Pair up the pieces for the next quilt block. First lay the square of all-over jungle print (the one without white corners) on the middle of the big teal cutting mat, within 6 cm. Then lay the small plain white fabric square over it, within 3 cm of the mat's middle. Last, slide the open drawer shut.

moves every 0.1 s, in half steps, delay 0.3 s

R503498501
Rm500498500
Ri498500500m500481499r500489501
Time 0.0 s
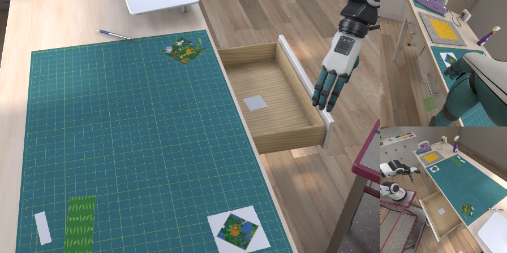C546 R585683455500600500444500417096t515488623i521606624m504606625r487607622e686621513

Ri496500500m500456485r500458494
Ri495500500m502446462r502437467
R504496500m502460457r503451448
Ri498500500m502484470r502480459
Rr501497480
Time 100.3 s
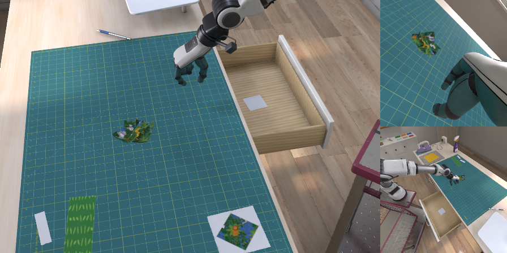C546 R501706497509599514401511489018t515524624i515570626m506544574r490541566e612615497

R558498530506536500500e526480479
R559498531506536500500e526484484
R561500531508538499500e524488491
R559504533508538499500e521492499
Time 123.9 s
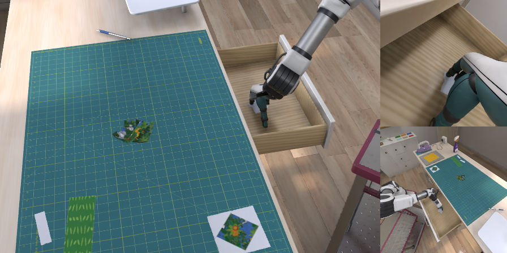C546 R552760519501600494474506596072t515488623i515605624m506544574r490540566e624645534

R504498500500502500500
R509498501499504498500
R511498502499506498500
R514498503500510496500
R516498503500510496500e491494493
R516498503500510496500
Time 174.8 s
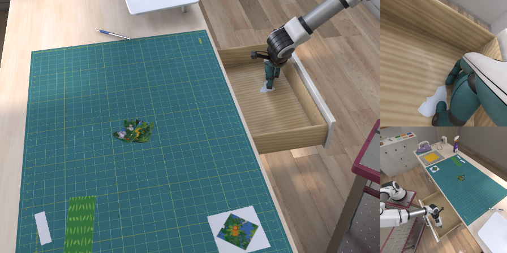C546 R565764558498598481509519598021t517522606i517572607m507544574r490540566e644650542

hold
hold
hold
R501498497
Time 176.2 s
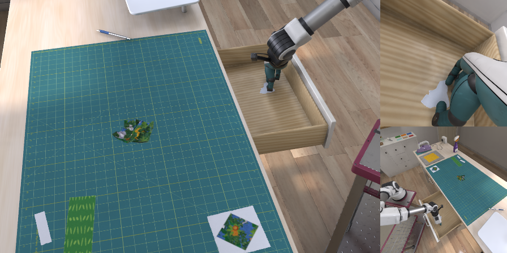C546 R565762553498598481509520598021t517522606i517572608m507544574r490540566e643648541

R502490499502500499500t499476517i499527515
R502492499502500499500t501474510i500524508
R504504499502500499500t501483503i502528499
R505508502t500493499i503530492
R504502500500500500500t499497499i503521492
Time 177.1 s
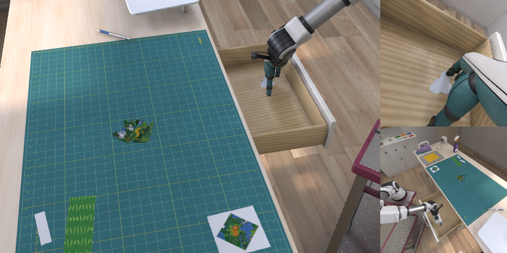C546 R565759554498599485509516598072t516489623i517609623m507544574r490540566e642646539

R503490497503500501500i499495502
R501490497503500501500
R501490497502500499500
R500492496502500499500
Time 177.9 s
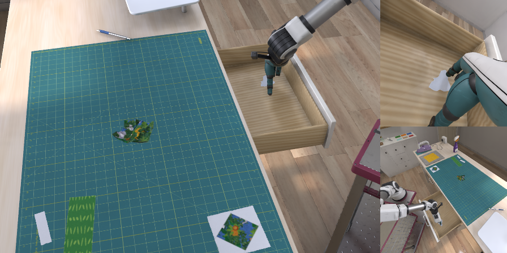C546 R565756552499599487509513599072t515488623i515606624m507544574r490540566e642643538

R502504495504500500500
R501504497
R502504499502500499500
R502502499502500499500
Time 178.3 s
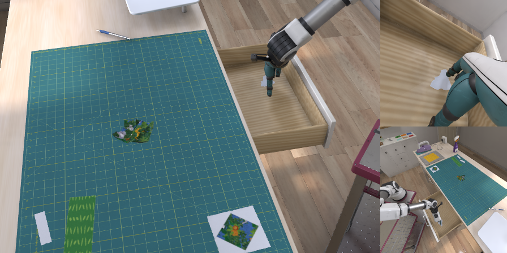C546 R564757551499599489509511599072t515488623i515606624m507544574r490540566e640643538

R502502499
R502504499503500501500
R502506499
R502506499500500500500
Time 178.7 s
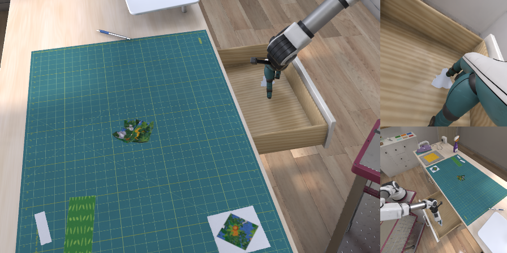C546 R564758551499600492509508599072t515488623i515606624m507544574r490540566e639644538

R500506500
R501506502
R503506501
R504506500
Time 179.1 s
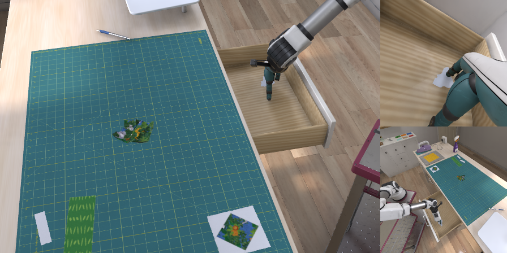C546 R564760551499600493509507599072t515488623i515606624m507544574r490540566e638645538

R504508499i501499500e494504500
R504510500
hold
Ri501498501
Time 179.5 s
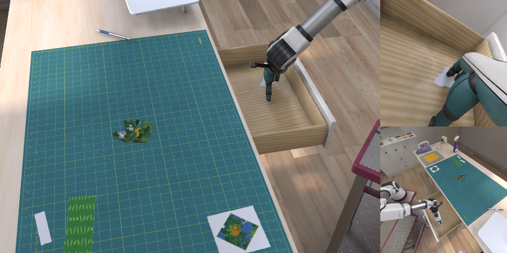C546 R564760551499600494509506599072t515488623i515606623m507544574r490540566e637646539

hold
hold
Ri501498501
hold
Ri501497501
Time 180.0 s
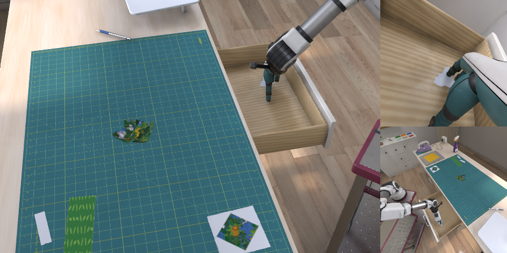C546 R564761551499600495509505599072t515488623i515606623m507544574r490540566e636645538

hold
Ri502497501
R504508499i502496501
Ri502495502
Ri502493502
Ri502491503
Ri502490503
Ri502488504
Ri502487504
Ri502486504
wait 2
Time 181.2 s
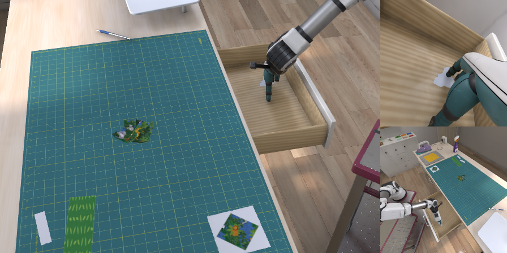C546 R564761551499600495509505599071t515488623i515605624m507544574r490540566e636645538

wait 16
R503504497
R505500496
R505496496
R503490497i500492501
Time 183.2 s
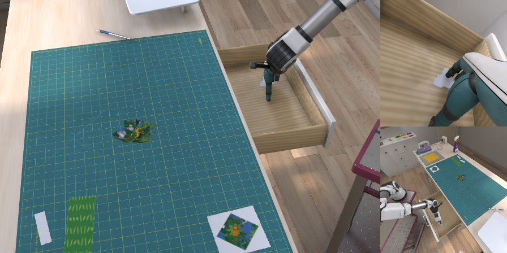C546 R564761551499600495509505599070t515488623i515603624m507544574r490540566e636645538

R504486505i500496501
R503484514i499503499
R504486522i499511498
R503490526i499512497
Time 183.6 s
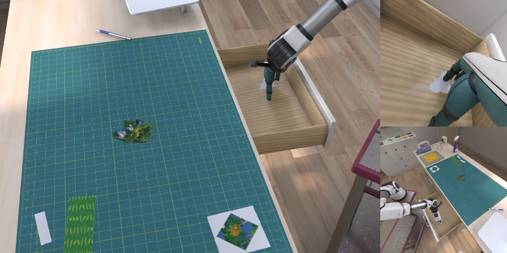C546 R564759551499600493509507599064t515488623i517592627m507544574r490540566e637644538

R504496528498500501500
R502500529
R501506525
R501510519i500501500
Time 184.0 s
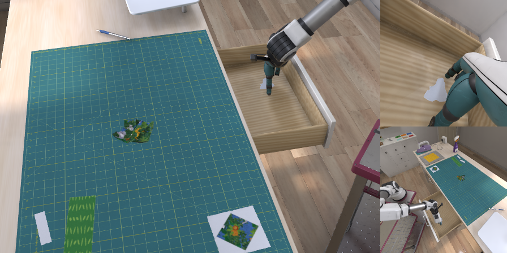C546 R564757555499600492509508599070t515488623i516604624m507544574r490540566e640644538

R502512512
R503510503
R502508499
R502508499
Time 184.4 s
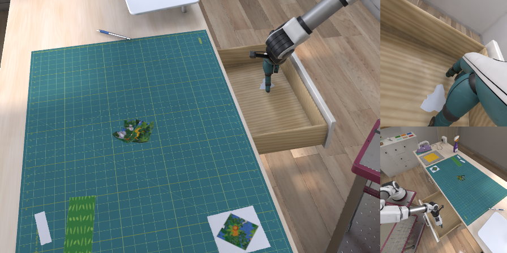C546 R564759560499600492509508599071t515488623i516605624m507544574r490540566e641646539

R504508500i500501500
R504510500
hold
hold
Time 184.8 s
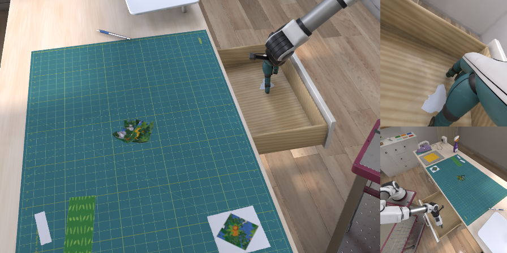C546 R564761560499600493509507599071t515488623i515605624m507544574r490540566e640647540

hold
R505508496
R505508492
R503506486i501500500
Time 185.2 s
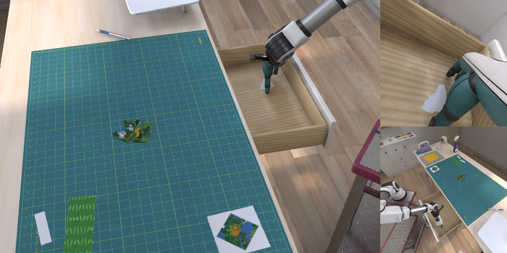C546 R564761560499600494509506599071t515488623i514605624m507544574r490540566e639647540

R504504482i501498501
R501502480i501495502
R501500480i501492503
R500500483i501491504
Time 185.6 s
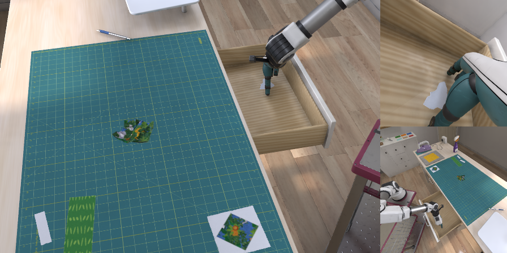C546 R564761558499600494509506599074t515488623i515611621m507544574r490540566e639647540

R501502487i500491503
R501502491i500491503
Ri500490504
hold
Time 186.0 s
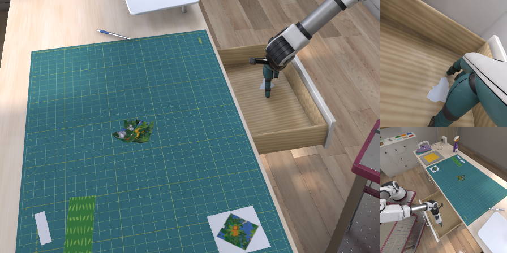C546 R564761555499600493509507599074t515488623i516610622m507544574r490540566e638647539

R503502497i500490504
Ri500489503
R502502493
R501504487
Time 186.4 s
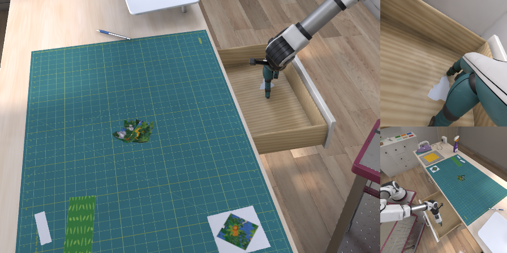C546 R564761555499600493509507599073t515488623i515608623m507544574r490540566e638647539

R500502483i501496501
R500498483i501498501
R499494481i501500500
R499490481i501502500
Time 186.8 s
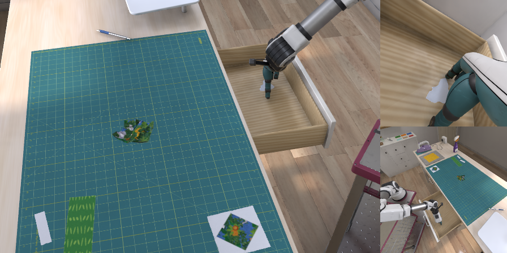C546 R564761553499600494509506599069t515488623i515601625m507544574r490540566e638646539

R499490485i500503499
R500490489i500506498
Ri499505498
hold
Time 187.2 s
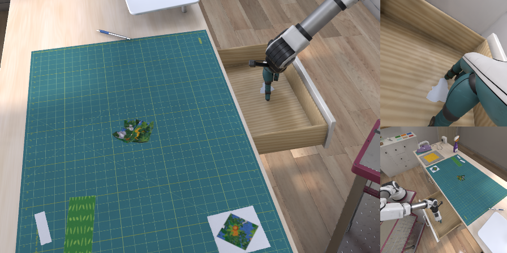C546 R563759550499600492509508599068t515488623i516599626m507544574r490540566e637645538

hold
Ri500501500
hold
R502496499
hold
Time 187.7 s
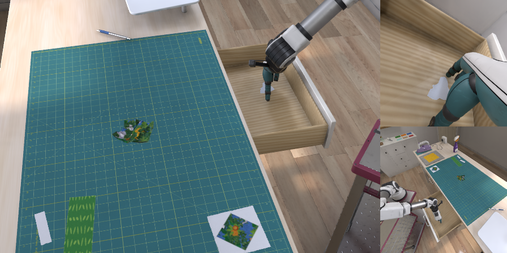C546 R563759549499600492509508599071t515488623i515605624m507544574r490540566e637644538

R503498501
R500502506502500499500
R500506506
R501508502503500501500
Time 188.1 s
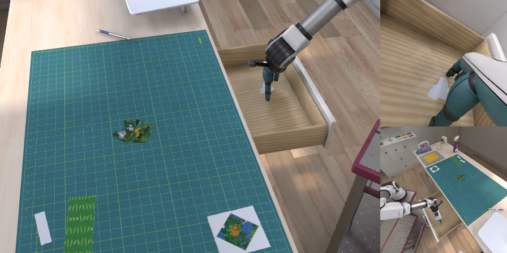C546 R563759549499600492509508599071t515488623i515606624m507544574r490540566e637644538

R503506501503500501500
R502502499
R502500495
R502500493
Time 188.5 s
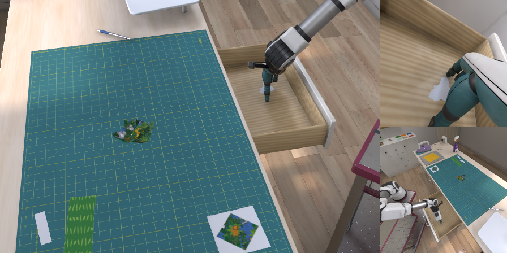C546 R563760549499600493509507599071t515488623i515606624m507544574r490540566e636646538

R502498493497500499500
R502494493489500500500
R502490495480500503500i500498501
R504484499472500504500
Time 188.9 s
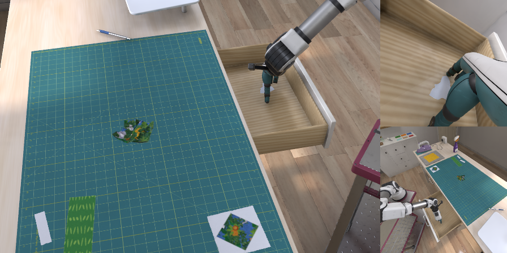C546 R562761549499600494509506599072t515488623i515607623m507544574r490540566e635646538

R503480501463500503500i500497501
R501480504459500505500
R500480506459500505500i501497501
R502480506461500504500i501496502
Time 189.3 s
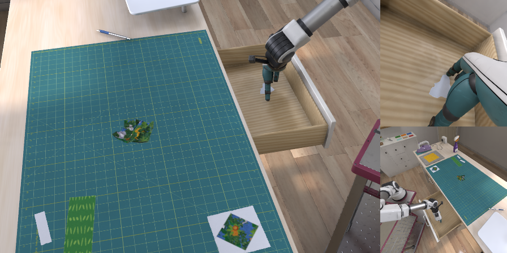C546 R563758547498598479509522597072t515488623i515607623m507544574r490540566e640646539

R502480506459500505500
R503480507459500505500i500499500
R504482511461500504500i500502499
R504484511461500504500
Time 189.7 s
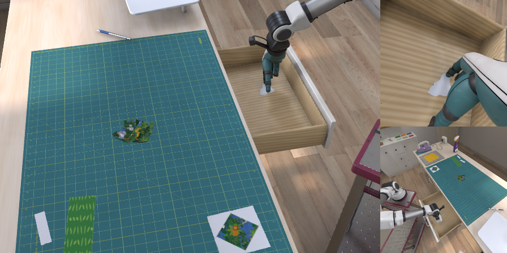C546 R562754547495588452508548587071t515488623i516605624m507544574r490540566e650650543

R502486510461500504500
R502488512461500504500e500548517
R502490510469498503500e491526510
R502494506484498502500e491510504
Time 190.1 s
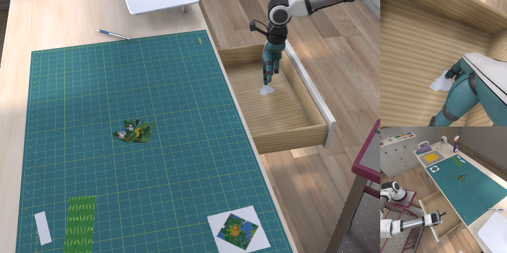C546 R562750548493570429506572569069t515488623i516601625m507544574r490540566e656661548

hold
hold
R501496497506500500500
R502496495513500500500
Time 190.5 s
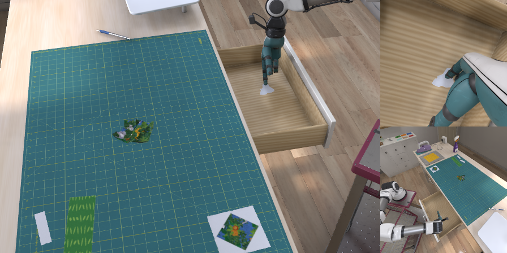C546 R562748549492555417504583555069t515488623i516601625m507544574r490540566e655667550

R501494491519502499500
R503492490525502497500
R503494490529500498500
R501498491531500497500
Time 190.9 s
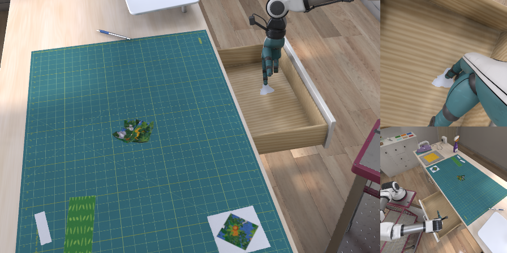C546 R562748549493560421505580560069t515488623i516601625m507544574r490540566e655665549

R502502493531500497500
R504502494533500496500
R505506496533500496500
R504508499533500498500
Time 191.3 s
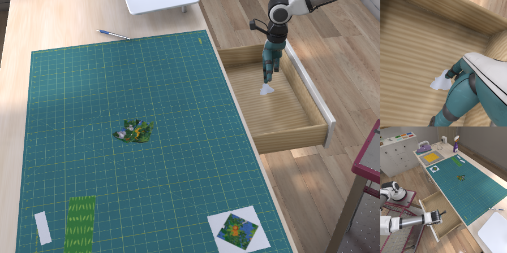C546 R562749547494576435507565576069t515488623i516601625m507544574r490540566e654654545

R504510499533500498500
R503512497535500496500
R503514497535500496500e456476478
R506516498533500498500
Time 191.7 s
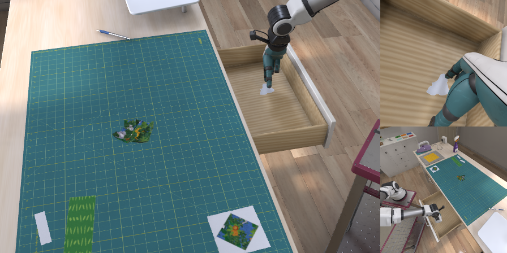C546 R563751548495589455508545589069t515488623i516601625m507544574r490540566e648644539

R506516498529500498500
R503514497526500497500
R501512497521500499500
R501510497515500499500e481516507
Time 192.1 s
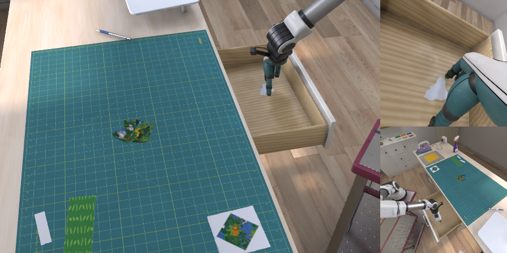C546 R563755548498598478508522597069t515488623i516601625m507544574r490540566e640638534

R502508499508500499500e496524517
R500508500e503526518
R502508499
R502506499
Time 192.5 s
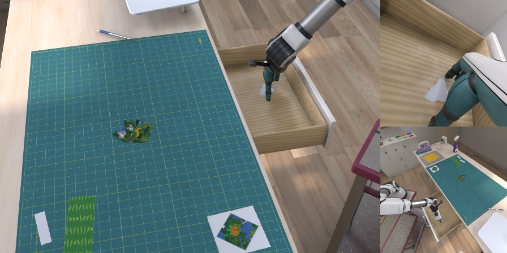C546 R563759548499600492509508599069t515488623i516601625m507544574r490540566e633639533

R502506499
R502506499i499506498
R503506501i500506498
R504508500i500506498
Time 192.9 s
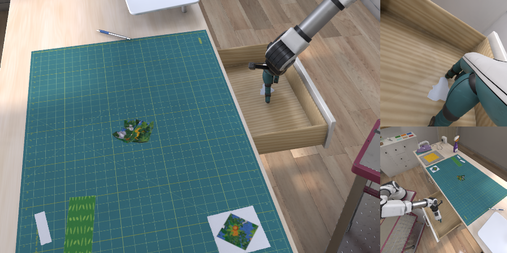C546 R563760548499600493509507599069t515488623i515601625m507544574r490540566e634642535

Ri501504499
hold
hold
R503504497i501501500
